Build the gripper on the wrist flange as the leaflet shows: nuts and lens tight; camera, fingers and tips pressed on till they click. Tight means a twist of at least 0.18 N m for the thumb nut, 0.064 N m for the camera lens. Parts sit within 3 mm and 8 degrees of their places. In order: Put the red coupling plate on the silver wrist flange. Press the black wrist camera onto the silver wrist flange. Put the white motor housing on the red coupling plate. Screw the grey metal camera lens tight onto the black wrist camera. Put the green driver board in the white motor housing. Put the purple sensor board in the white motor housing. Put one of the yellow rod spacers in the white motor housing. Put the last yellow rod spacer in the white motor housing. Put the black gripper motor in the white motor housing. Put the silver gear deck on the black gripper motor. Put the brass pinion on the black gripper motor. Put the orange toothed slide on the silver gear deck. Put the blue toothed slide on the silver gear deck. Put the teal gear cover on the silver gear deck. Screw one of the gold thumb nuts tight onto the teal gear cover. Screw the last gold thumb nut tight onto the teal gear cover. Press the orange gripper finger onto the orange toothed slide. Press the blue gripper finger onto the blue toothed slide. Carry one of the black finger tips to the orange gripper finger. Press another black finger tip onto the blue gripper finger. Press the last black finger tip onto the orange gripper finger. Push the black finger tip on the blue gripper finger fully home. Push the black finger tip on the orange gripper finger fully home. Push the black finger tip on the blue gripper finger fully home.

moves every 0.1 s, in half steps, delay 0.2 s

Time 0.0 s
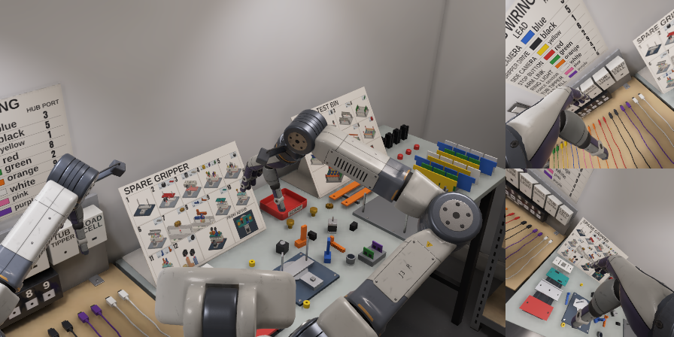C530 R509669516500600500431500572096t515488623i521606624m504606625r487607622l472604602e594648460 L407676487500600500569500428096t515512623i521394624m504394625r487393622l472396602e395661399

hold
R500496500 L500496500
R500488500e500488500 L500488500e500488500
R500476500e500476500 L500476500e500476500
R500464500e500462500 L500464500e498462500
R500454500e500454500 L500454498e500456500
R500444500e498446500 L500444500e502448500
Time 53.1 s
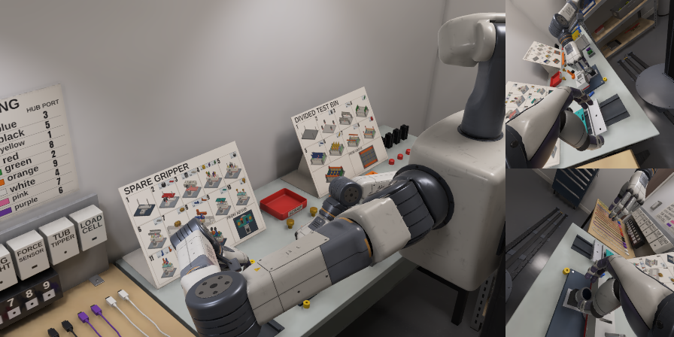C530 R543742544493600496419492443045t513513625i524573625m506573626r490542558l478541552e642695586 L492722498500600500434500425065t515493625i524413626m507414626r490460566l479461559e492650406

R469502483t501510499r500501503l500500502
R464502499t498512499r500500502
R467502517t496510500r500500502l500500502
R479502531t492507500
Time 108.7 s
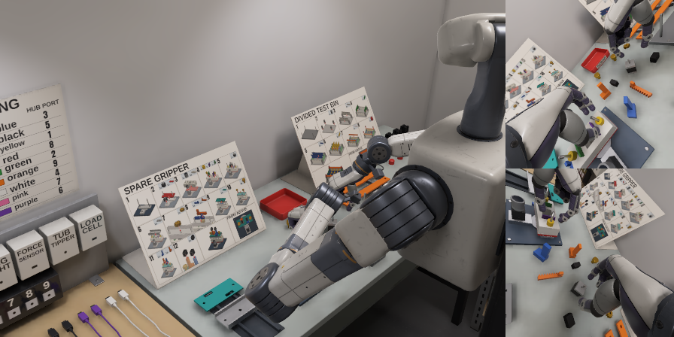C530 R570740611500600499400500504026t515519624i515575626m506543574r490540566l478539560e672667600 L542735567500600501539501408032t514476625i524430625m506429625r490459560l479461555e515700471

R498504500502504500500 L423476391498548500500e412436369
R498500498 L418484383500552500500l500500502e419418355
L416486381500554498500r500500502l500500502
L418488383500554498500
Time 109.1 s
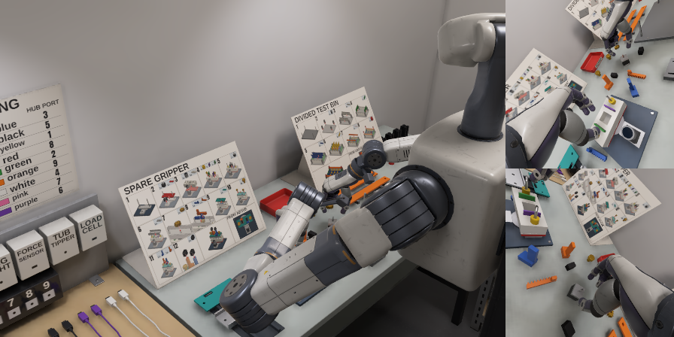C530 R567743612500600499401500512026t515519624i515575626m506543574r490540566l478539560e669671599 L531728552499600500516500401031t514476625i524430625m507430625r490459564l479461557e502692456

L418488383498554498500r500501501l500500502
L416488383500554500500r500501501
L416488383500554498500
L414488383500554498500
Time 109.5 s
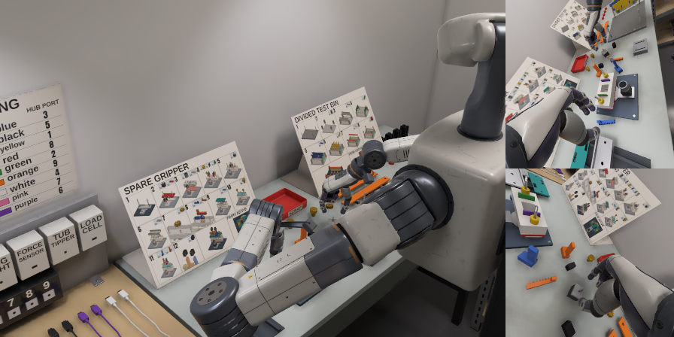C530 R567743612500600500401500512026t515519624i515575626m506543574r490540566l478539560e669671599 L516725530499600500481500402031t514476625i524430625m507430625r490459565l478461559e491674429

L416488385500554498500
L419490391500550500500
L437492412500540498500
L454494436500530498500
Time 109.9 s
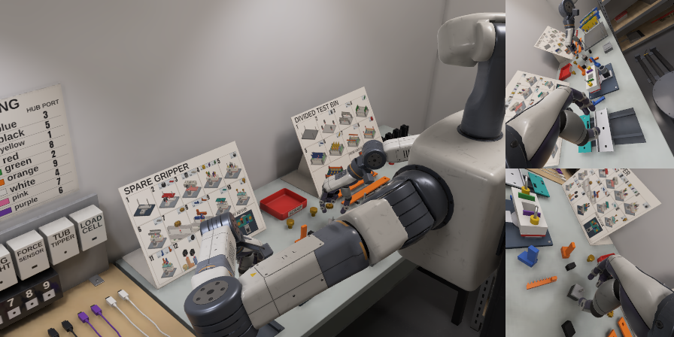C530 R567743612500600500401500512026t515519624i515575626m506543574r490540566l478539560e669671599 L500723508500600500448500414031t514476625i524430625m507430625r490460566l478461560e491657411

L475498467
L490500488498506500500
hold
L500500500
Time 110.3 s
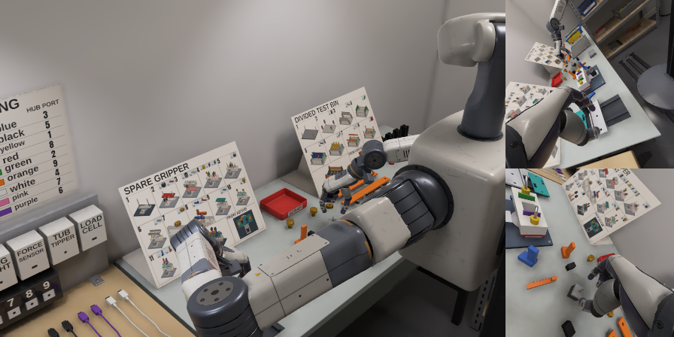C530 R567743612500600500401500512026t515519624i515575626m506543574r490540566l478539560e669671599 L492722498500600501434501425031t514476625i524430625m507430625r490460566l478461560e493652405

hold
R500500500
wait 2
R500516500
R498532500500498500500
R500546500
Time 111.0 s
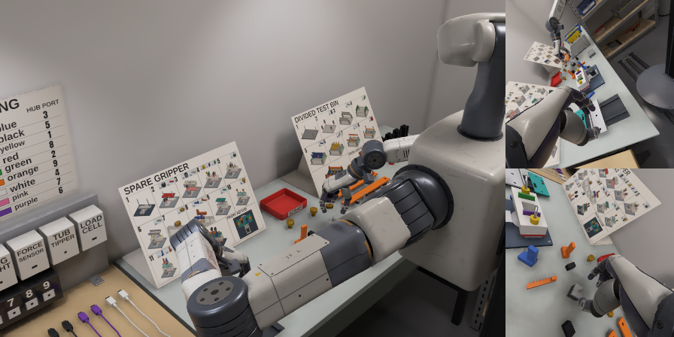C530 R567743612500600500401500512026t515519624i515575626m506543574r490540566l478539560e669671599 L492722498500600500434500425031t514476625i524430625m507430625r490460566l478461560e493652406

R500548500e488514496
R500540500e490510498
R500524500
hold
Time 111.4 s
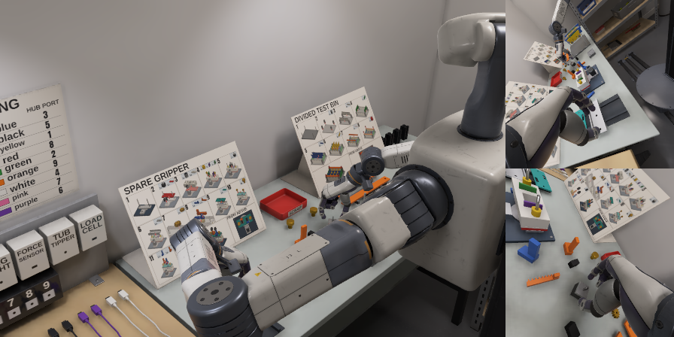C530 R567750612500600499401500511026t515519624i515575626m506543574r490540566l478539560e667673598 L492722498500600500434500425031t514476625i524430625m507430625r490460566l478461560e493652406

hold
hold
R500500500t500505500i500494500
hold
Ri500494500
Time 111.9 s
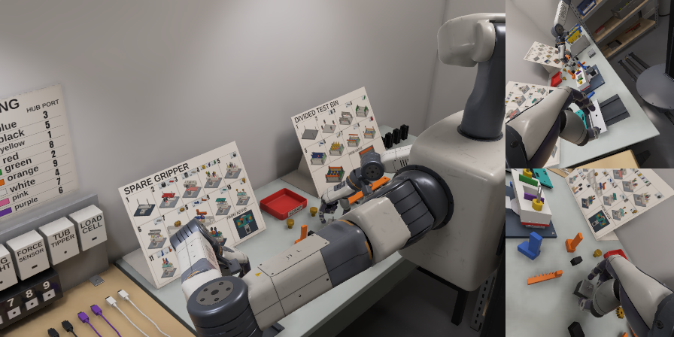C530 R567753612500600500401500511026t515519624i515575626m506543574r490540566l478539560e666674598 L492722498500600500434500425031t514476625i524430625m507430625r490460566l478461560e493652406

Rt500504500i500494500
Ri500494500
Rt500503500i500494500
Rt500504500i500499499
